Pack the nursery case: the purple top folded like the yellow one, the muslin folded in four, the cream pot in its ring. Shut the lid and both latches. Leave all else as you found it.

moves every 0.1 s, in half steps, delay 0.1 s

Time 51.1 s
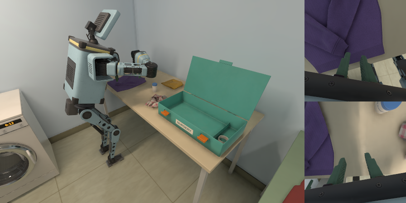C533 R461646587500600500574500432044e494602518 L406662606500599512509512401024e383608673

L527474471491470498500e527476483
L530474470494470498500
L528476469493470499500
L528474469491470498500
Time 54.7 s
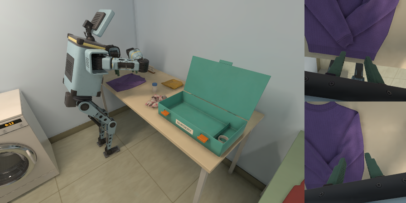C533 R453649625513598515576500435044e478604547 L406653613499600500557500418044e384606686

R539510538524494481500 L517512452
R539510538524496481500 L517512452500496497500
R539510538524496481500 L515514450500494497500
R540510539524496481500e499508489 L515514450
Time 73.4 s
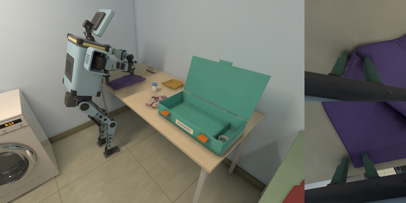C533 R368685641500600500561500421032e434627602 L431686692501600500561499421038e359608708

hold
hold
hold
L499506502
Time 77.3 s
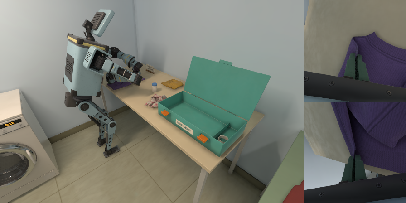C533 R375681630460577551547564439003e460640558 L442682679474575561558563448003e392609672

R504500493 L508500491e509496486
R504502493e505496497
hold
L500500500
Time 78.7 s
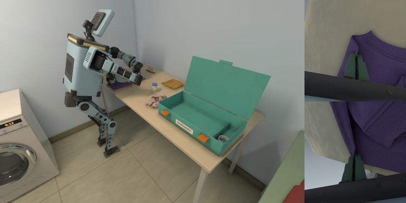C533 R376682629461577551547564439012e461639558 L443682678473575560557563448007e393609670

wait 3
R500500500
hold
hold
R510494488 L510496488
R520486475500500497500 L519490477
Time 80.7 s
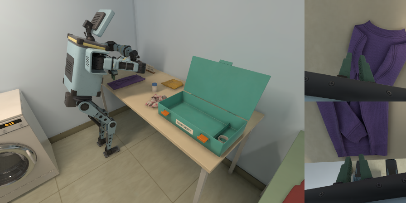C533 R396659614485597520559524423018e472610567 L437659671490597523561524424017e376594696

R537462481480500483500 L470456501475502492500
R535464483482500485500 L473460501477500494500
R523478488489500491500 L484476500484500497500
R509492495495500496500 L496492499
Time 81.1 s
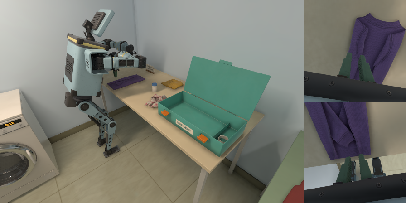C533 R402652611495600508561510421018e473601568 L432651672495600508561509421017e367592704

hold
hold
R527502512500488500538 L502506507500514500538
R553504524498476499500 L503510513498530499500
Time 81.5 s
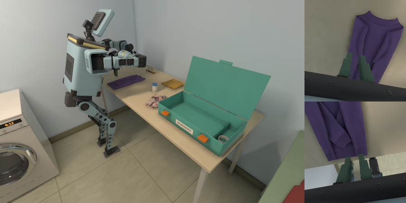C533 R405652612495600507564508423021e473601567 L432651672495600507558508419024e367593704

R565504525498472499500 L504512514497534500500
R563504524500470497500 L504512514497534500500
R562504526500470497500e510486475 L504512514497534500500
R562504526500472497500 L504512514497534500500e495502503
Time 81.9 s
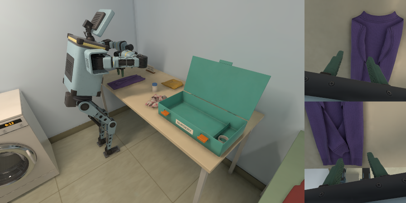C533 R418653616495600505578507437056e476599560 L433653675497600506537506407055e366595705

R563504524498472496500 L504512514498534499500e495500503
R565504525500472497500 L504510514498534499500
R562506526498472499500 L501512514497532500500
R562502526500472497500 L504510514497532500500
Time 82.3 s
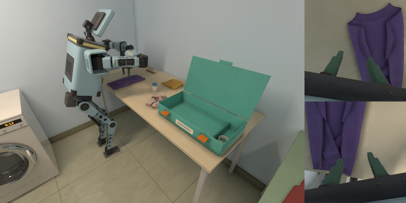C533 R432654622496600503589505455056e477598556 L434656678498600504512505401055e364595706

R562502526500472497500 L504512514497534500500
R565504525498472496500 L504512514497534500500
R563504524498472496500 L504510514498534499500
R562504526500472497500 L504510514497534497500
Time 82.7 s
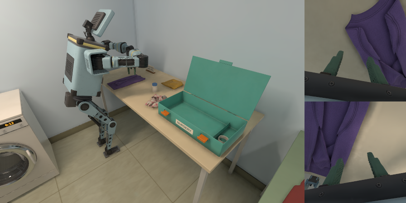C533 R446654627498600501597502475056e477597556 L435658681499600502486502401055e363597707

R562504526500470497500 L504510514496534499500
R559506526500470497500 L505512512497532500500
R541516529500472500500e495500522 L509518508499528502500e507502495
R522528534499472502500 L513522503497524503500
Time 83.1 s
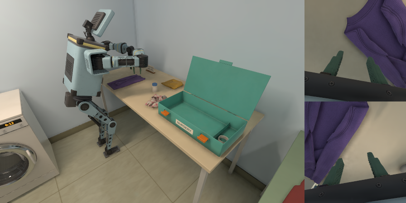C533 R459655633499600500600501497056e476597558 L436661683500600500462500408055e363598707

R513532537499470504500 L516524503496522502500
R512532539499470504500 L517526501496522502500
R512530539500470503500 L516524500497522503500
R512532536500470503500 L516524500497522503500
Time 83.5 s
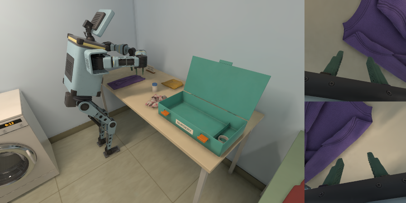C533 R462662641496600498598504520056e473601567 L439666684498600498446497416055e367601704

R512532536499470504500 L516524503496522502500
R511532537499470504500 L516524503496522502500
R511532537499470504500 L514524502497524503500
R512532536500470503500 L516524500497524503500
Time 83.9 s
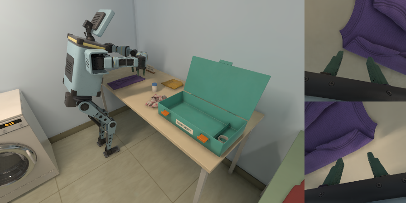C533 R465670650493600495589509545056e468605576 L443672684494600495431492428055e371604700

R513532537500470503500 L517524501497522503500
R513530534500472503500 L514524502496520502500
R508516522499482502500 L509514502499512502500
R502504507500494500500 L503504503500504500500
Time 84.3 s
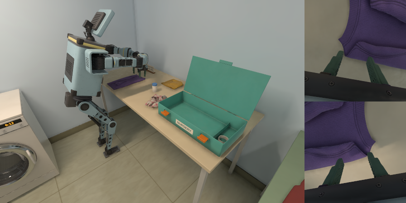C533 R467676657491599494579511560056e462608585 L446677685492599494422489438055e375607695

R500500500 L501498498
hold
hold
hold
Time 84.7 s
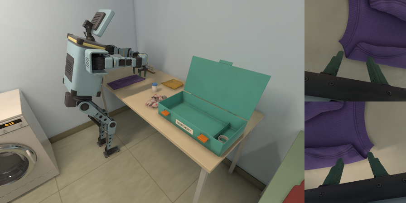C533 R467676657492599494578511561056e462608585 L446677684492599494421490439055e375607695

R506508502 L500508503
R510514503 L502516507
R512518505 L502522507
R515518504 L502520507
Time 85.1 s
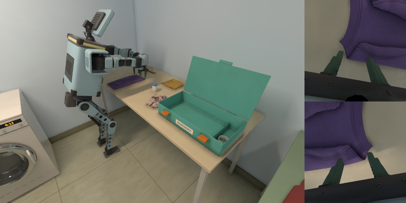C533 R469679658491599493578511561056e461610587 L446680685492599494421490439055e376609695

R515518504 L502520510
R512516505 L502518510
R507510504
L500504500
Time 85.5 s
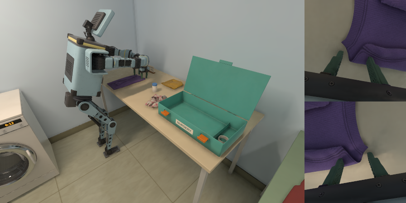C533 R472682658491599493578511561056e458612589 L447683687492599494421490439055e376611693

hold
hold
hold
R498506499 L500504500
R498510499 L498510499
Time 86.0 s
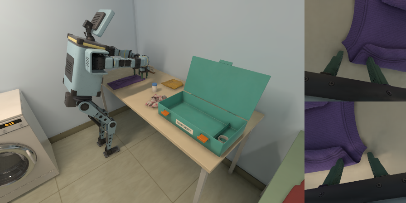C533 R472683658492599494578511561056e458612589 L447684687492599494421490439055e376611693

R498514499 L498514499
R500512500 L500514500
R498514499 L500512500
R498516499 L498516499
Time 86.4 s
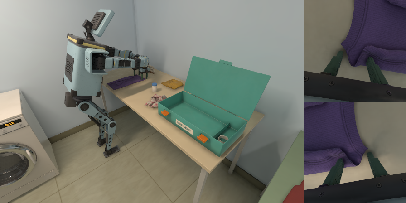C533 R472684658492600494579510561056e458613589 L446686687492600494421490439055e377612693

hold
hold
hold
hold
hold
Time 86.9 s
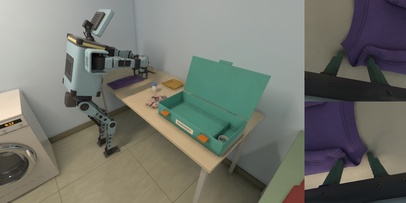C533 R472684658493600495579509561056e458613588 L447686687493600495421491439055e376612693

R498514499497500503460 L498514499497500503460
R498514499497500503460 L498514499497500503460
R495512496496500505460 L498512499497500503460
R492512494497500503490 L495512496499500502490
R498512499499500502490 L499512502500500500490
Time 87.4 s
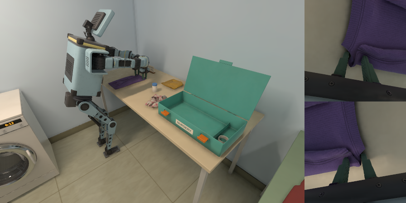C533 R471684658492600494579510561014e458613588 L446686686492599494421490439017e377612693

R502514501499500502494 L500514503499500502490
R500512500499500502490 L499514502499500502490
R501514498500500500495 L500514503500500500493
R501514498498500499494 L500514503501500498493
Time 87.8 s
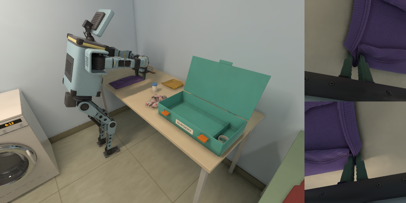C533 R471684658492599494579510561012e458613589 L446686687492599494422489439016e377612692

R501516498 L499514502500500500492
hold
hold
hold
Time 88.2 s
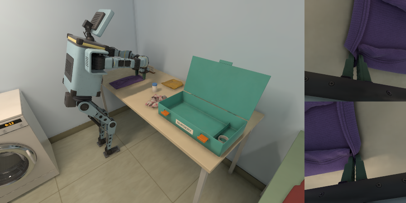C533 R471684658492599494579510561005e458613589 L446686686491599493422489439008e377612692

R503514497
hold
hold
R501516498
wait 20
L500516503
hold
hold
hold
hold
hold
L500514503
hold
